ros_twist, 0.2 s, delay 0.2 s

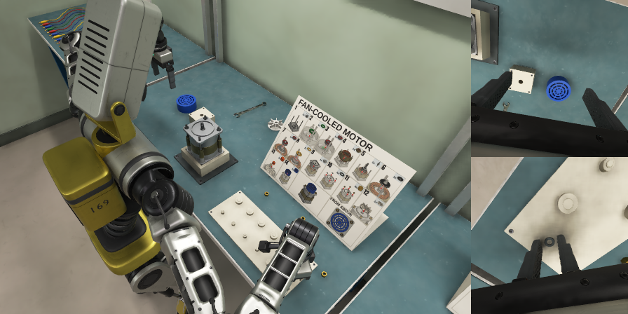R 261 -444 20, 0 0 -100, 53 85 0, 25. L 352 334 226, 0 -1 -100, 0 100 -1, 110. Base. Camera -79 -614 863, 43 53 -73, 77 -64 0

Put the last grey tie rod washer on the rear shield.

right_twist: {linear: {x: -0.001, y: 0.002, z: -0.005}, angular: {x: -0.01, y: -0.01, z: 0.00}}
right_gripper: {position: 0.011}
left_twist: {linear: {x: 0.000, y: 0.000, z: 0.000}, angular: {x: 0.00, y: 0.00, z: 0.00}}
left_gripper: {position: 0.110}
cmd_vel: {linear: {x: 0.000, y: 0.000}, angular: {z: 0.00}}
